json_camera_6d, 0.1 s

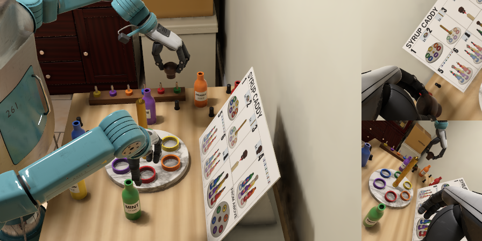R -80 107 1095, 4 77 64, 33 -61 72, 59, tips 15 10 124, 21 84 125, 4 84 125. L -30 -156 1424, 5 70 71, -99 -6 13, 33, tips 15 -22 124, 24 -71 125, 6 -70 125. Base. Camera 1026, -4 -77 -64
{"right": {"position": [-0.080, 0.107, 1.095], "rotation": [-0.942, -0.189, 0.278, 0.335, -0.613, 0.716], "gripper": 0.059, "thumb": [0.015, 0.010, 0.124], "index": [0.021, 0.084, 0.125], "middle": [0.004, 0.084, 0.125]}, "left": {"position": [-0.030, -0.156, 1.424], "rotation": [-0.137, 0.708, -0.693, -0.989, -0.062, 0.132], "gripper": 0.033, "thumb": [0.015, -0.022, 0.124], "index": [0.024, -0.071, 0.125], "middle": [0.006, -0.070, 0.125]}, "base": [0.000, 0.000, 0.000]}

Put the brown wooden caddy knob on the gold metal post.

{"right": {"position": [-0.080, 0.107, 1.095], "rotation": [-0.942, -0.189, 0.278, 0.334, -0.613, 0.716], "gripper": 0.060, "thumb": [0.015, 0.010, 0.124], "index": [0.021, 0.084, 0.125], "middle": [0.004, 0.084, 0.125]}, "left": {"position": [-0.037, -0.154, 1.409], "rotation": [-0.033, 0.711, -0.702, -0.999, 0.005, 0.052], "gripper": 0.018, "thumb": [0.016, -0.036, 0.121], "index": [0.023, -0.063, 0.124], "middle": [0.006, -0.065, 0.123]}, "base": [0.000, 0.000, 0.000]}
